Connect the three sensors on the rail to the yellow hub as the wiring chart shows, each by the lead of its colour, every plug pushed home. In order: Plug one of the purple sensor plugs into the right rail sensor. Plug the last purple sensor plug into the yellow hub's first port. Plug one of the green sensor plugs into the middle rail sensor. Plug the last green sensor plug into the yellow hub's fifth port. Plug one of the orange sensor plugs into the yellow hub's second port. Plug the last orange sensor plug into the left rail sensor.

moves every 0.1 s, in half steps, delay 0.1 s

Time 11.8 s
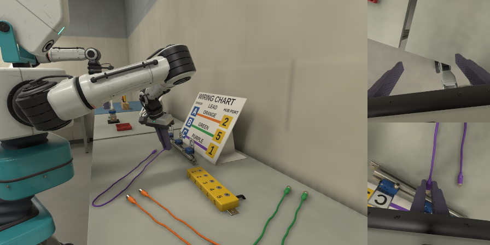C513 R475581470522594528421500562013e491493386 L384539518500600499577499436128e309475506

R507482473500534500500e494480499
R516478463500536502500
R523478456498536501500
R527490459498534501500
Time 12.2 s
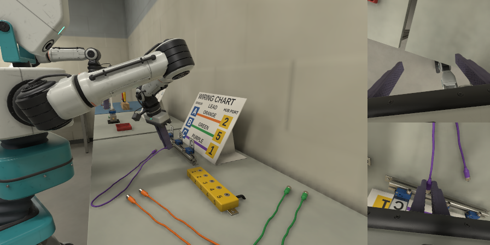C513 R477578464528594521441500580013e490490385 L384539518500600499577499436128e309474506

R524506471500530500500
R518526484500522500500
R511536497498512500500
R505524503
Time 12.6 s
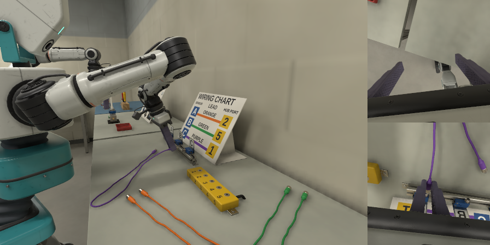C513 R482579457531594514460500592013e491490383 L384539518500600499577499436128e309475506

R500508502
hold
hold
R502500500
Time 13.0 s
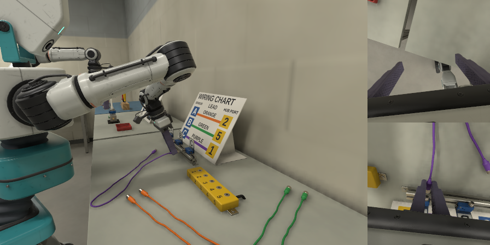C513 R483582457532594513461501592013e491492384 L384539518500600499577499436128e309475506

R504500501
R505498503
R507498504
R507498504
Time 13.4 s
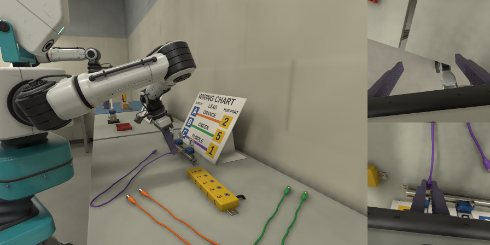C513 R484582458532594513461501592013e491492384 L384539518500600499577499436128e309475506

R507498504
R509498504
R509500504
R511500505
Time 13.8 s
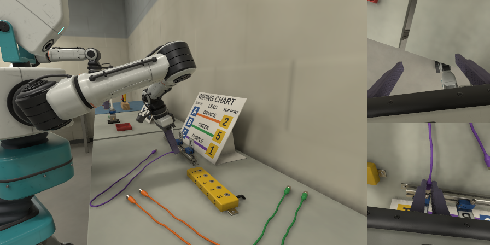C513 R485582459531594512461501592013e491492384 L384539518500600499577499436128e309475506

R513500507
R516500508
R518500509
R522500510
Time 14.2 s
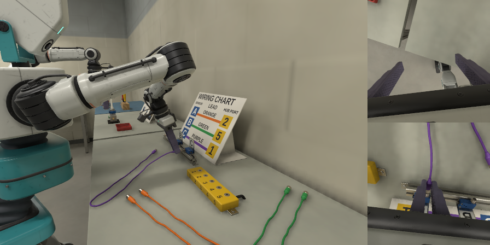C513 R486582459530595512461501592013e491493384 L383539517500600499577499436128e309475506

R524500512
R522500512
R502500500500500498500
R502500500503500497500
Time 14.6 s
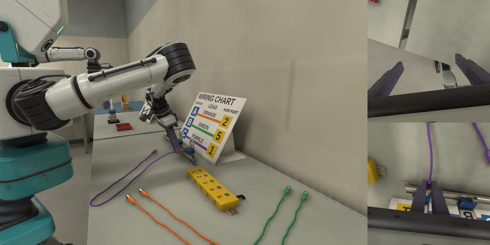C513 R487582460529595511461501592013e491493385 L383539517500600499577499436128e309475506

hold
hold
hold
hold
R500498502501500496500
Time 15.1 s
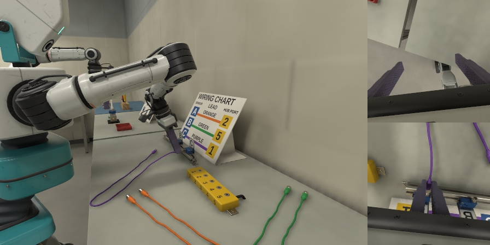C513 R487582460530594512461501592013e491493384 L384539518500600499577499436128e309475506

R498500501
R496498499
hold
hold
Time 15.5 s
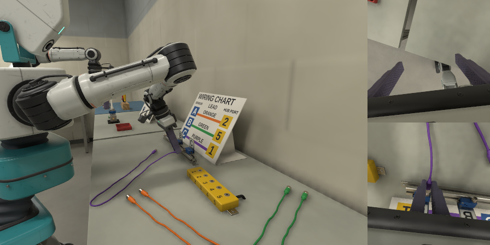C513 R487582460532594512461501592013e491493385 L384539518500600499577499436128e309475506

R500500500500500500500
hold
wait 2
R500500500500500500521
hold
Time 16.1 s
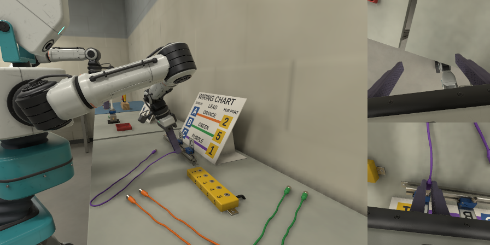C513 R487582460532594512461501592013e491493384 L384539518500600499577499436128e309475506

hold
hold
R494490499500498500500
R484468496500496500500
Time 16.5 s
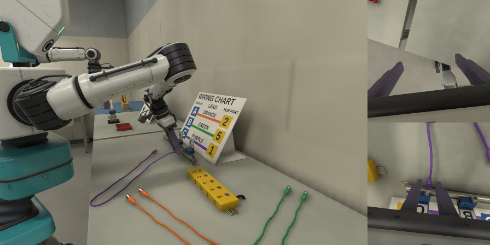C513 R487582460532594513461501592034e491493384 L384539518500600499577499436128e309475506

R472456503502490499500
R461464525504478493500
R450480545504468491500
R439496561506466491500
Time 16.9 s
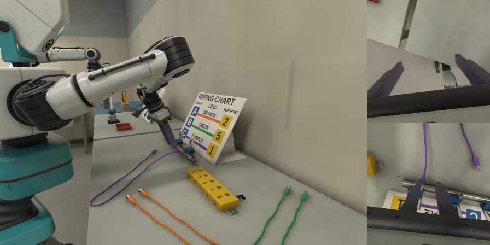C513 R480574463533592519450501587034e490489384 L384539518500600499577499436128e309475506

R437506563506466491500
R443504554509466490500e482494541
R451500539510464492500
R460498529510464494500
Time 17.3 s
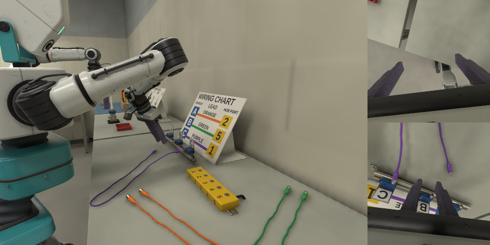C513 R467574475534589532430501571034e486488395 L384539518500600499577499436128e309475506

R467498525510466494500
R472502528510466494500
R478508532510466494500
R484514529512466495500
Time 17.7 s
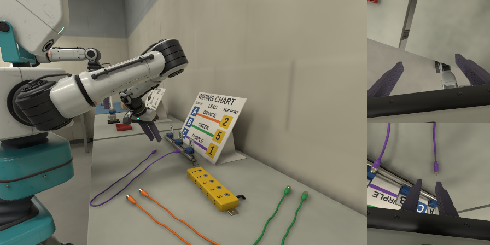C513 R460574481527584546413500550034e486489395 L384539518500600499577499436128e309475506

R490518522511470497500
R495524511506478500500
R499524504504488499500
R500514502502494500500
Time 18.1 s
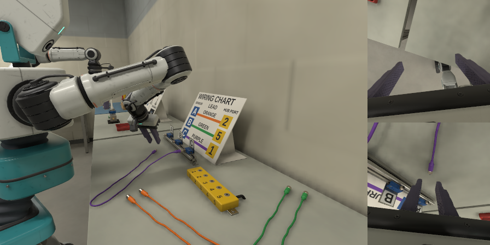C513 R458579485519581556405500532034e488494393 L384539518500600499577499436128e309475506

R500504500500498500500
hold
hold
R497512495
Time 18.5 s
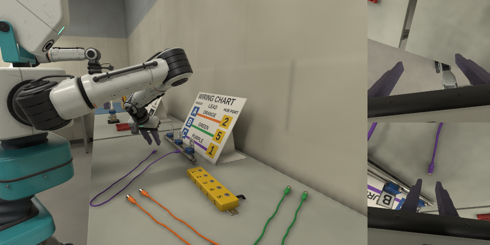C513 R458580485518580557405500531034e489495392 L384539518500600499577499436128e309475506

R494526490500502500500
R495534488
R496534491
R497528495
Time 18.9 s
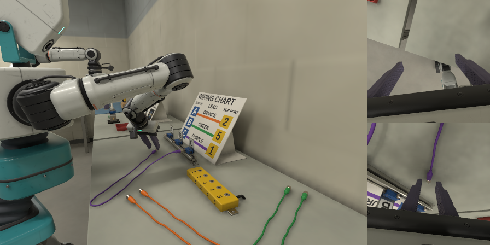C513 R457586483519580556405500531034e489498393 L384539518500600499577499436128e309475506

R499520498
hold
hold
R500500500
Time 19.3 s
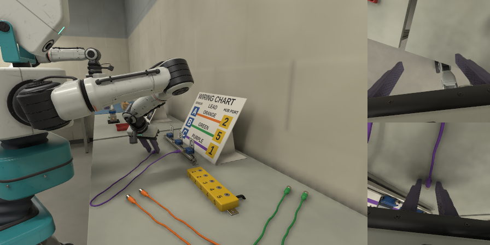C513 R457589483519580556405500531034e490501394 L384539518500600499577499436128e309475506

R500500500500500500466
hold
hold
hold
hold
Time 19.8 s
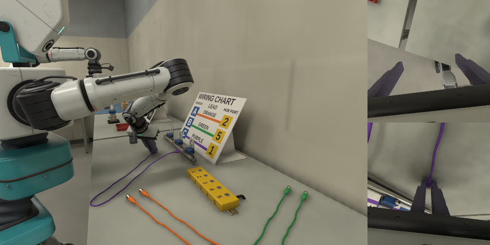C513 R457589482519580556405500531012e490501394 L384539518500600499577499436128e309475506

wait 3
R500480500500504500500e496478501
R500462500496508501500e491464504
R502460499489518503500e484460515
R505466495484526508500
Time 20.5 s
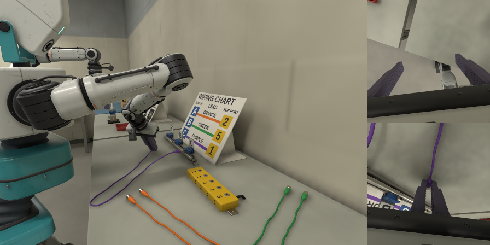C513 R457585482520581555406500534012e489497394 L384539518500600499577499436128e309475506

R508470494481530510500
R508470494481530510500
R508470492483530512500
R513472491483530512500
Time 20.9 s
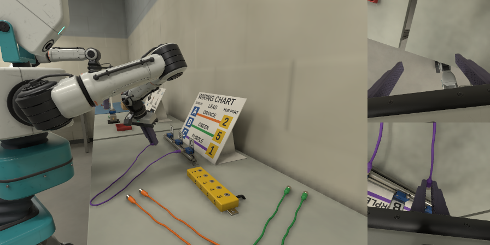C513 R459578481525589539415500553012e485491399 L384539518500600499577499436128e309475506

R513474489483530512500
R514472485484530515500
R516472479486530515500
R516472475486530515500
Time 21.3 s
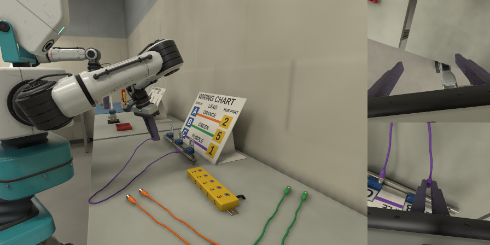C513 R461573479523594524428500569012e483488401 L384539518500600499577499436128e309475506

R516476469487530517500
R517480463487530517500
R521484456489532518500
R520486451489532518500
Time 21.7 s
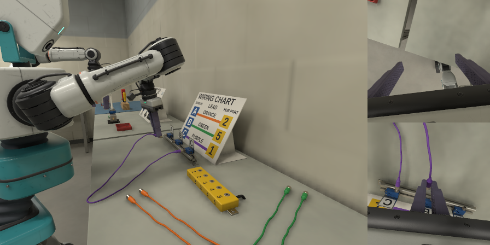C513 R465566472513599508448500585012e484487397 L384539518500600499577499436128e309475506

R520490443491530520500
R522494437493530521500
R523498434493530521500e522508435
R523500432493530521500
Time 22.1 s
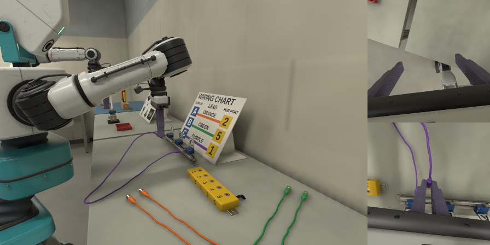C513 R470564460499600500470499595012e489489387 L384539518500600499577499436128e309475506

R524500430495530521500
R524504428497530522500
R526506428497530520500
R527504433499530520500
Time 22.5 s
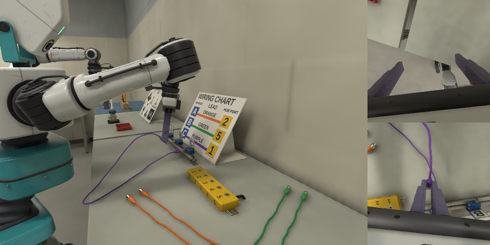C513 R475564445482598499492499600012e493493370 L384539518500600499577499436128e309475506

R530504439500528523500
R532504444500528523500
R535506451501530521500
R535506457503530519500e490520440
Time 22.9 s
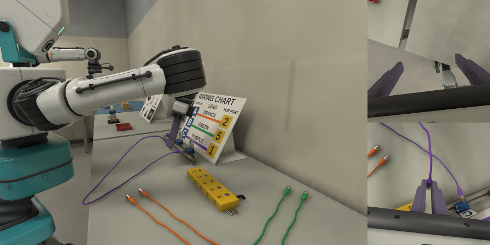C513 R482565431467594505515500599012e494500352 L384539518500600499577499436128e309475506

R538506464505530520500
R540504473507530520500
R542508480507530520500
R545508486508530518500
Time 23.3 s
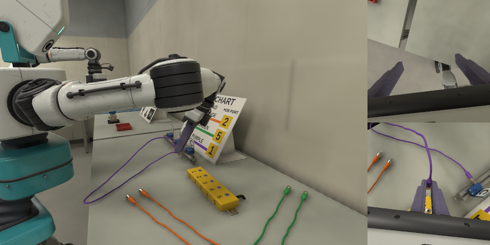C513 R490566423455587518537500593012e492505341 L384539518500600499577499436128e309475506

R543508492510530517500
R541508494512530517500
R538508495512530517500
R533508498513530516500
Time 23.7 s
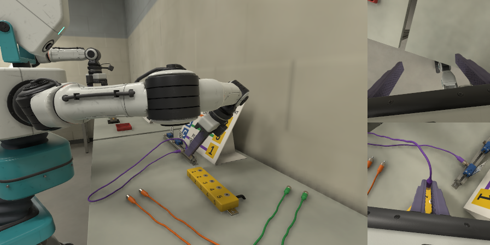C513 R499568421449578536557500582012e490509335 L384539518500600499577499436128e309475506

R527508500515532514500
R522510501517530515500
R516512500517530515500
R512516501516528512500
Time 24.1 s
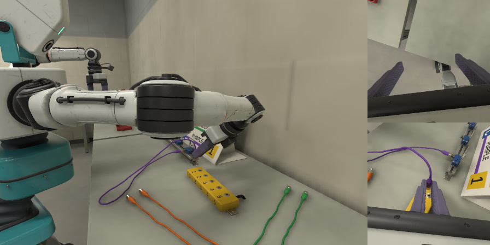C513 R506570421451567555575500567012e488513329 L384539518500600499577499436128e309475506

R508522500510520509500
R504526499507510504500
R502518500504506501500
hold
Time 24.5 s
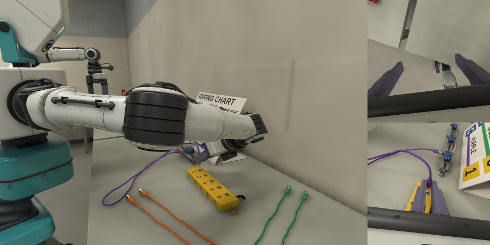C513 R508574421456559568584500555012e485515324 L384539518500600499577499436128e309475506

hold
hold
hold
R500500500
R502502499500500502500
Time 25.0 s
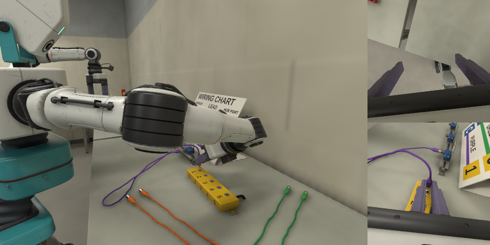C513 R508575421457559569584500553012e485515324 L384539518500600499577499436128e309475506

R502506499
R502508499
R502510499
R500510498
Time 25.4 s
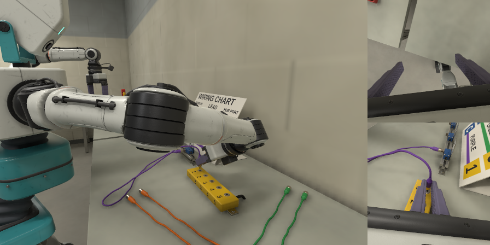C513 R508576420456558569584500553012e485516324 L384539518500600499577499436128e309475506

R500510498
R500512500
R500512500
R500514500
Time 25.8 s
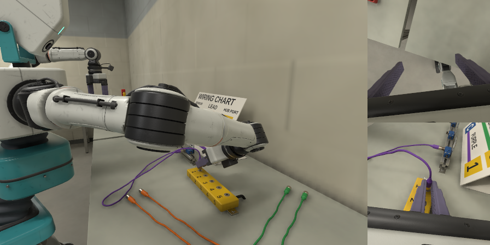C513 R509578420456558569585500553012e485516325 L384539518500600499577499436128e309475506

R500518500
R500520500
R500522500
R500526500
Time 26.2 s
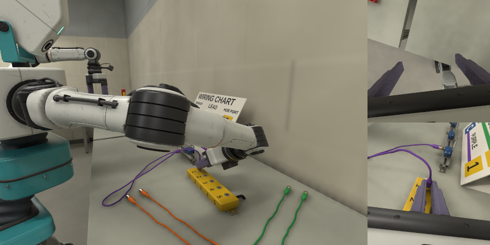C513 R509579420456557569584500554012e486516325 L383539518500600499577499436128e309475506

R500524498
R500524498
R502502500496500499500
R502502500496500499500
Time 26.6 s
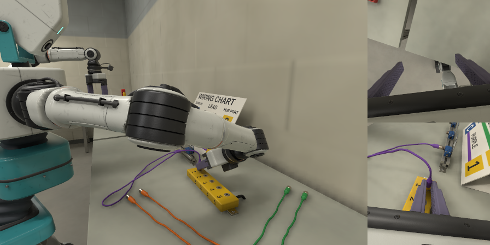C513 R509580420456556570584500554012e486516326 L383539517500600499577499436128e309475506

hold
hold
hold
hold
R500500500498502500500
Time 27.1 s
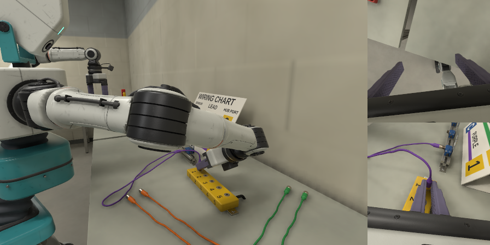C513 R509580420456557569584500554012e486516326 L384539518500600499577499436128e309475506

R500498500
hold
hold
hold
R500498500500500500522
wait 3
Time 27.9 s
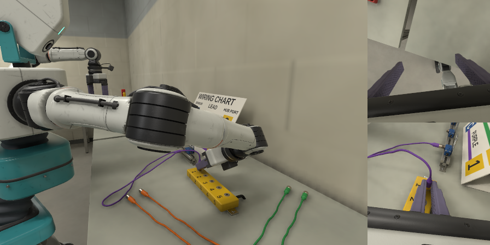C513 R509580420457558569585501553012e486516325 L384539518500600499577499436128e309475506

hold
hold
R509492490
R519478474500504500500
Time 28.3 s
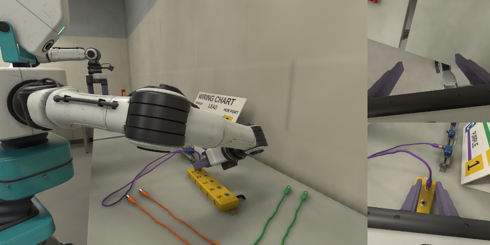C513 R509580420456558569585501553034e486516325 L384539518500600499577499436128e309475506

R529472466499514498500
R537476468497526497500
R542482473494532499500
R547490479494534499500
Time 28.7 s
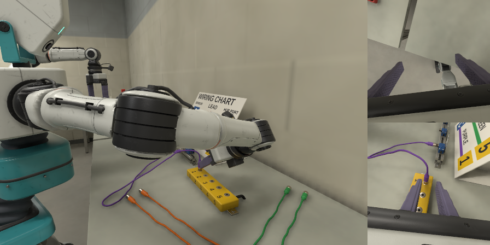C513 R515575414465559572590500544034e481516319 L384539518500600499577499436128e309475506

R550494482494534499500
R552498480494534499500
R553502478492536498500
R552504480492536498500
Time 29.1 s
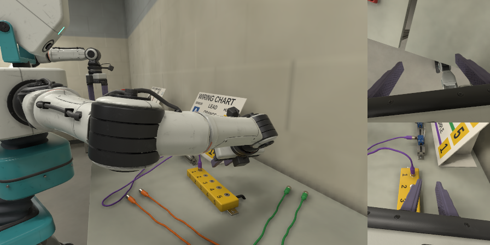C513 R526573410485563576598500519034e477517313 L384539518500600499577499436128e309475506

R553504478494536499500
R552508472494534500500
R554510466492534500500
R558510459492536500500
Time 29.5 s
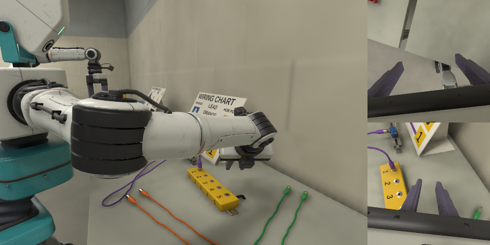C513 R537574404505567574600500492034e474517310 L384539518500600499577499436128e309475506

R564506456494536500500e493504496
R576502453494536500500e503504503
R581500454493536502500e512500511
R580500454493536502500
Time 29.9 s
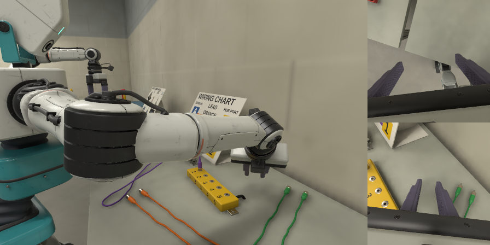C513 R552575395524571566594500466034e473517309 L384539518500600499577499436128e309475506

R570504460493534502500
R553506470493532502500
R533512482496528501500
R515520491498522501500
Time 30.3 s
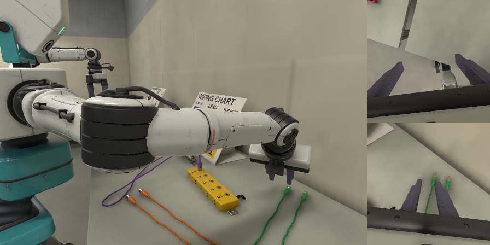C513 R567576386537575555582500443034e476516312 L384539518500600499577499436128e309475506

R505518497498512501500
R502510499498504500500
hold
hold
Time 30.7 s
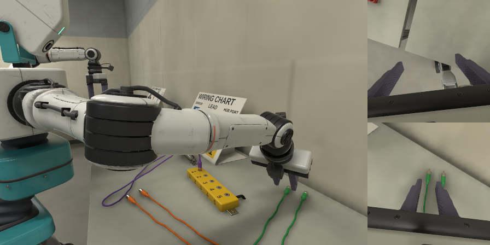C513 R569579385542576550576500435034e476516313 L384539518500600499577499436128e309475506

R498500500
R503504505
R511510513
R517518523
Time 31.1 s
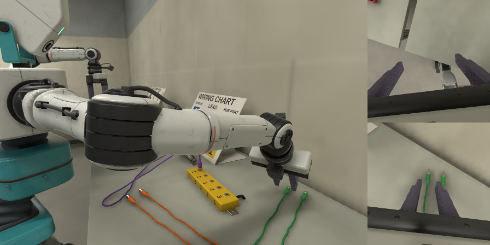C513 R569580385543576550576500435034e477516313 L384539518500600499577499436128e309475506

R520522528
R518526525
R516526520
R511522515
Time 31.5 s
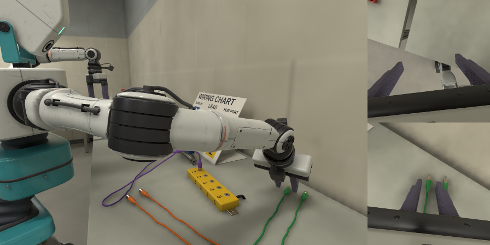C513 R573585391542576550576500435034e481516319 L384539518500600499577499436128e309475506

R508518510
R505512505
hold
hold
